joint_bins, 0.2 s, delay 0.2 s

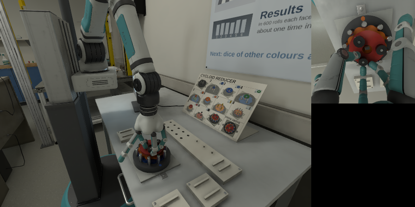R joints 65 38 117 0 25 -13, 254 -411 84, 0 0 -100, 62 -78 0, 32, tips 0 -24 147, 107 -35 134, 14 19 146, -14 19 147, -112 -37 130. Torso joints 671. Base. Camera 162 -835 436, 25 90 -37, 96 -28 -3

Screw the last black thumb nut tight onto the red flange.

129 128 128 129 129 113 32 128 130 128 128 128 128 127 126 128 129 127 128 128 128 128 128 128 128 128
